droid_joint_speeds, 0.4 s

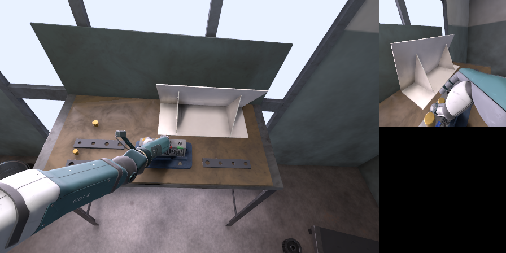R joints 31 29 110 -17 61, 640 -299 995, 71 19 -68, 26 -96 0, 18, tips 17 23 124, 15 69 125, 7 44 65. Torso joints 610. Base. Camera 230 -362 1638, 59 -8 -80, -1 -100 9

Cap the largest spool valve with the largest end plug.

[-0.33, -0.11, 0.05, 0.05, 0.00, 0.78, -0.003, 0.007, 0.000, 0.000, -0.005, 0.001, -0.001, 0.000, 0.014, 0.000, 0.000, 0.000, 0.000]
